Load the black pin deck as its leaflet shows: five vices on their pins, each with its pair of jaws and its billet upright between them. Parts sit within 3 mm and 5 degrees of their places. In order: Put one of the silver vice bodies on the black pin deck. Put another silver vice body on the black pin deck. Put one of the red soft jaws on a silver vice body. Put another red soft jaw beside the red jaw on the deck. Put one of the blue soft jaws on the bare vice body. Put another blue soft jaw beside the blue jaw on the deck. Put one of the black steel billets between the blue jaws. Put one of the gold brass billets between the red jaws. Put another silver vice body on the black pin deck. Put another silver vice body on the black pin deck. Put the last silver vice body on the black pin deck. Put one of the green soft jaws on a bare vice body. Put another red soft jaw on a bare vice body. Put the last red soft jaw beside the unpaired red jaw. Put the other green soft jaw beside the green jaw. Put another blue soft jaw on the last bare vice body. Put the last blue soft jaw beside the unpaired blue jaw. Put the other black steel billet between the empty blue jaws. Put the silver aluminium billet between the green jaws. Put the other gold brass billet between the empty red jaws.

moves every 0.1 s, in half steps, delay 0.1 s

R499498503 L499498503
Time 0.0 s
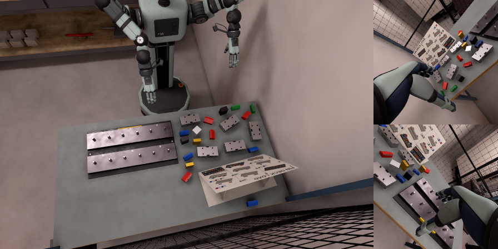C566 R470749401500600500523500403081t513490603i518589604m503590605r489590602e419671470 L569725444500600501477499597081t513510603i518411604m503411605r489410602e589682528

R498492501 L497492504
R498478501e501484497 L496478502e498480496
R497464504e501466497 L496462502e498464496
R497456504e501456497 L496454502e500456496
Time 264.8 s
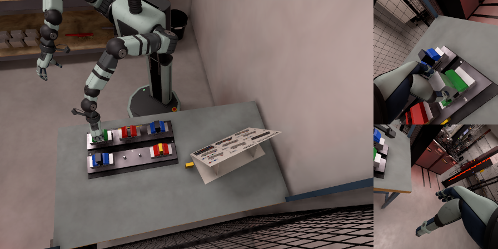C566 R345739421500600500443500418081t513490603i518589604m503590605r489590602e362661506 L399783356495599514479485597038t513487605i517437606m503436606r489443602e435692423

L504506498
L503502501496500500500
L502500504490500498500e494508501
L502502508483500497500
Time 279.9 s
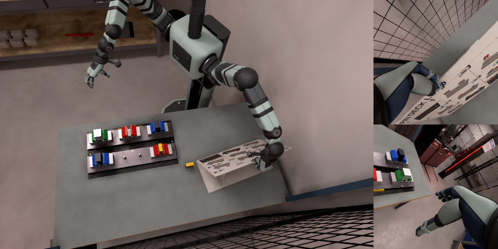C566 R404739411500600500425500434081t513490603i518589604m503590605r489590602e440661489 L597750312485587548464450579000t513467604i518458605m506457604r490455602e565667370

L510496453
L510496453497502499500
L510496453497502499500
L509496455500502500500
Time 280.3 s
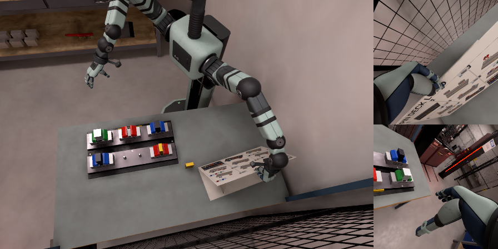C566 R404739411500600500425500434081t513490603i518589604m503590605r489590602e440661489 L599750301486587548465451580000t513467604i518458605m506457604r490455602e569674365

L507498465500502500500t506464476m498511493
L505496475
L504496489
Lt505471485i498518491m500508496r500503499
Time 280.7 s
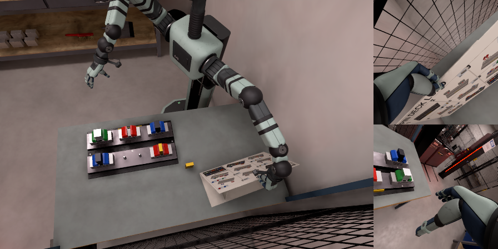C566 R404739411500600500425500434081t513490603i518589604m503590605r489590602e440661489 L600750294486587548466450580000t513467604i518458605m504456604r490455602e573681360

Lt502489497i499506498m501503499r500501500
Lt500501500i500499500m501500500r500499500
Lm501499500
Lt500500499i500499500r500499500
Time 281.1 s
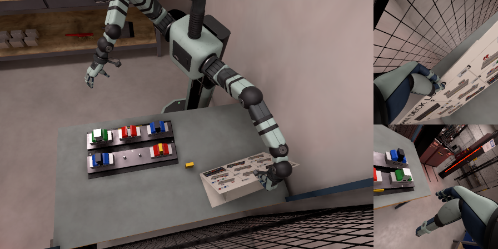C566 R404739411500600500425500434081t513490603i518589604m503590605r489590602e440661489 L600750294486587548466451580000t513469605i518457606m504456605r490454602e574682360

Lt500500499m500499499r500498500
Lt501501499i500496500m500497499r500496500
Lt501505499i500488500m500493500r500493500
Lt500509500i500486498m500489501r500491500
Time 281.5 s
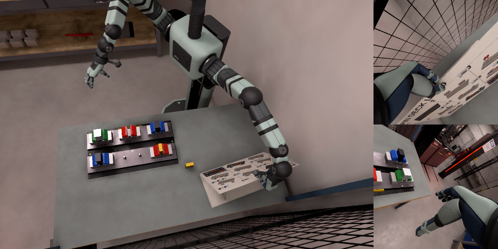C566 R404739411500600500425500434081t513490603i518589604m503590605r489590602e440661489 L600750293486587548466451580003t513471604i517457606m504454604r490452602e574682360

Lt500507500i500481497m499491501
Lt499503501i500492499m499495501
Li500499501
L501496502t500503500i500501501m500496500r500496500
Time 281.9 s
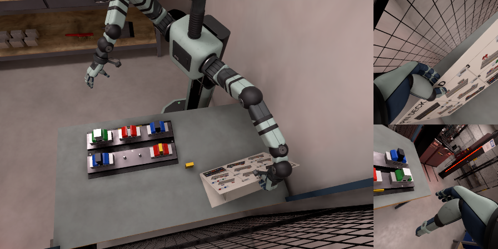C566 R404739411500600500425500434081t513490603i518589604m503590605r489590602e440661489 L600750294486587548466451580023t513478604i517440604m504444605r490444602e574682360

L502488499t500506500i500496501m500493500r500493500
L504478494
L506464486
L508456480i500499500
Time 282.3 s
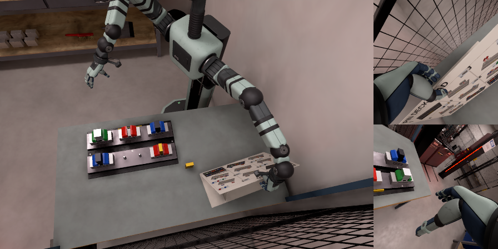C566 R404739411500600500425500434081t513490603i518589604m503590605r489590602e440661489 L601747292486587548466451580032t512483604i517438606m504438605r490438602e574683360

L505462484
L505474491
L502486499
hold
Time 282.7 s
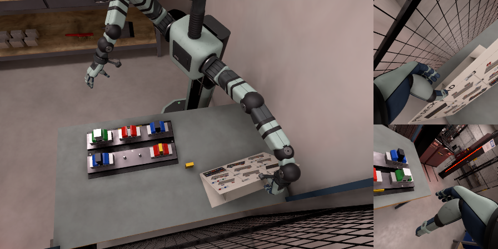C566 R404739411500600500425500434081t513490603i518589604m503590605r489590602e440661489 L602740288486587548466450580034t512484604i517438606m504437605r490437602e577688358

hold
hold
hold
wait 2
L499498507
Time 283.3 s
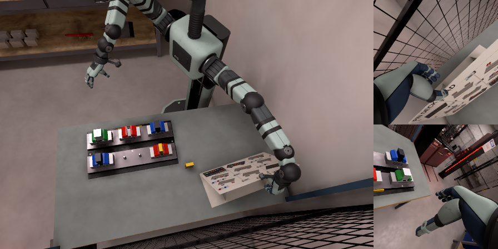C566 R404739411500600500425500434081t513490603i518589604m503590605r489590602e440661489 L602740288486587548466451580034t512484604i517438606m504437605r490437602e577688358

L499498507
hold
hold
hold
L500486504t500503500i500497500m500497500r500497500
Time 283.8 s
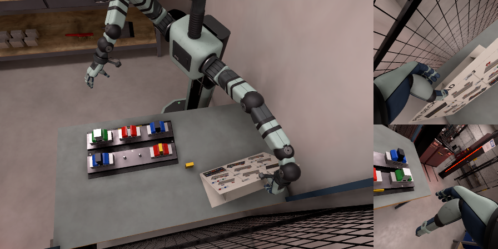C566 R404739411500600500425500434081t513490603i518589604m503590605r489590602e440661489 L602740288486587548466451580034t512484604i517438606m504437605r490437602e577688358

L500472504t500507500i500493500m500494500r500494500
L500452504t500510500i500490500m500491500r500491500
L501442506t500510500i500490500m500491500r500490500
L499450507i500494500r500493500
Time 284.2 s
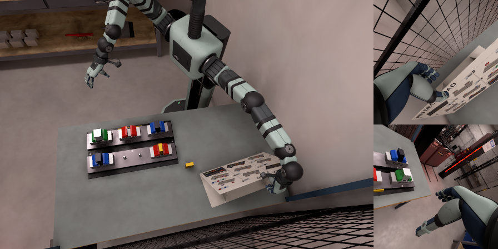C566 R404739411500600500425500434081t513490603i518589604m503590605r489590602e440661489 L602735288486587548466451580045t512489605i518432606m504432605r490432602e578688358

L499470507
L500484504
hold
hold
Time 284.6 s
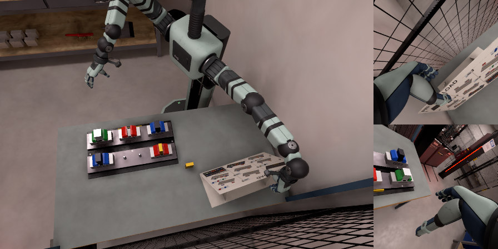C566 R404739411500600500425500434081t513490603i518589604m503590605r489590602e440661489 L602728288486587548466451580057t512496604i518426606m504426605r489425602e578689357

hold
B500499499
B497491491
B492476477
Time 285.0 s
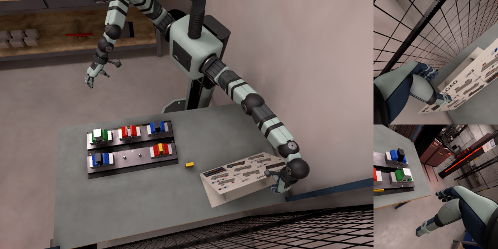C566 R404739411500600500425500434081t513490603i518589604m503590605r489590602e440661490 L602728288486587548466450580057t512496604i518426606m504426605r489425602e578690357

B488463463
B486457458
B487461462
B492474475
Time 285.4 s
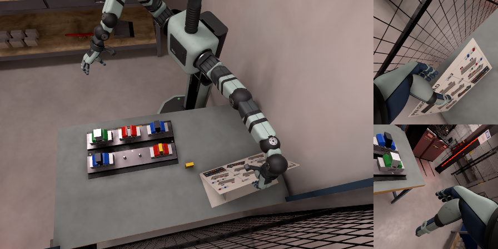C566 R394739436500600500419500441081t513490603i518589604m503590605r489590602e437661512 L580727295491587549474450583057t512496604i518426606m504426605r489425602e562688367

hold
hold
hold
hold
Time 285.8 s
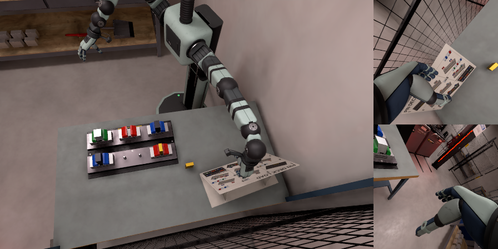C566 R389739449500600499417500445081t513490603i518589604m503590605r489590602e436661520 L568727302493587549477451584057t512496604i518426606m504426605r489425602e555691371

hold
hold
hold
hold
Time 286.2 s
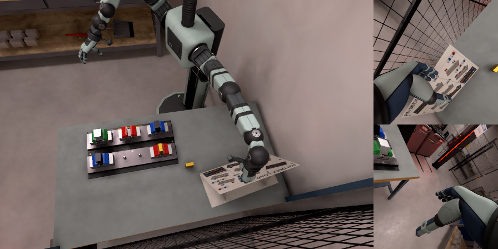C566 R389739448500600500417500445081t513490603i518589604m503590605r489590602e436661521 L569727300493587549477451584057t512496604i518426606m504426605r489425602e555689371

hold
hold
L502510504
L497520513
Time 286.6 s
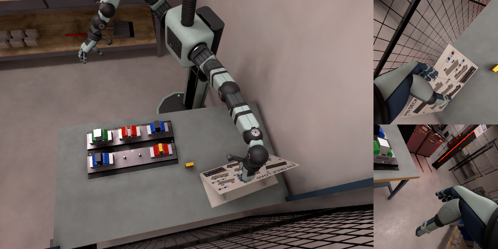C566 R390739447500600500417500445081t513490603i518589604m503590605r489590602e436661520 L569728299493587549477450584057t512496604i518426606m504426605r489425602e555690371

L495534527497494499500
L498550537495488498500
L500554554493480499500
L501548569490474498500e452434542
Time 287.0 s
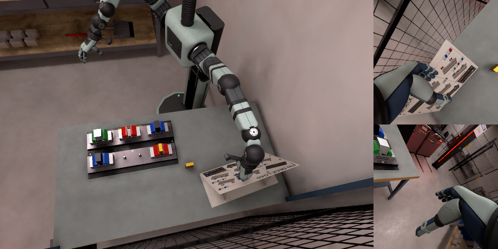C566 R389739448500600500417500445081t513490603i518589604m503590605r489590602e436661521 L569736303491587548474452584057t512496604i518426606m504426605r489425602e552681375

L501538582489468496500e437438544
L497532589489464496500e435446544
L494530588489464496500e441456543
L490532583490462494500
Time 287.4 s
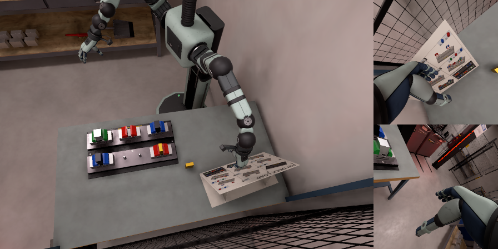C566 R389739448500600500417500445081t513490603i518589604m503590605r489590602e436661521 L568745318484591538455459579057t512496604i518426606m504426605r489425602e541667385

L486534572490462494500
L484534562492462493500
L479534553492462493500
L474532546491462491500
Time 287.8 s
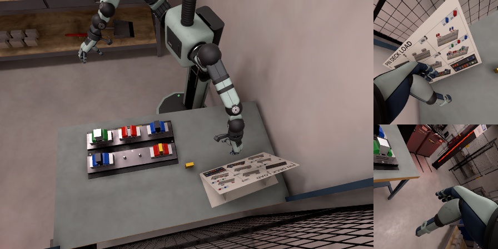C566 R389739448500600500417500445081t513490603i518589604m503590605r489590602e436661520 L565752333479594525433467566057t512496604i518426606m504426605r489425602e529662393

L469530537491464491500
L464530527493464490500
L459530516495462489500
L456530506495462489500
